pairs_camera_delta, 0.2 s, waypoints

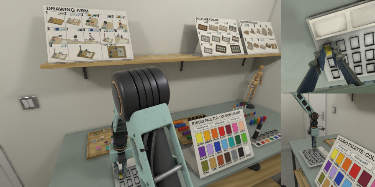R -104 414 644, -5 93 37, 94 -8 32, 18. Base. Camera 667, 0 -92 -39

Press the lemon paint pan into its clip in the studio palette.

position x=-1 y=+1 z=+0 rotation rx=+1.0 ry=+0.8 rz=-1.8 grip=+14 | base forward=+1 left=+0 turn_left=+0.0
